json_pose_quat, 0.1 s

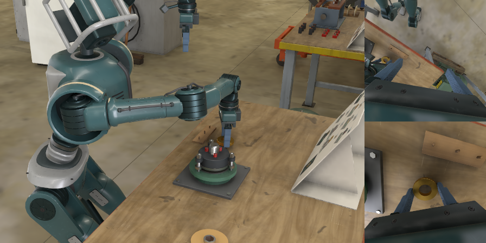R 479 80 29, 0 -1 -100, -7 100 0, 60. L 326 329 295, 0 0 -100, 0 100 0, 110. Base. Camera 371 -1418 822, -3 90 -44, 100 4 2
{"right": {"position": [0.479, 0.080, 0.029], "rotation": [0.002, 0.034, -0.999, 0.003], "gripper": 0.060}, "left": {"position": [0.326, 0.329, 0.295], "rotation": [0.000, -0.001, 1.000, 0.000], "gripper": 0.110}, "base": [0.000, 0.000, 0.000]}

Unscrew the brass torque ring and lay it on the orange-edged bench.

{"right": {"position": [0.479, 0.081, 0.018], "rotation": [0.001, 0.026, -1.000, 0.002], "gripper": 0.050}, "left": {"position": [0.326, 0.328, 0.295]}}
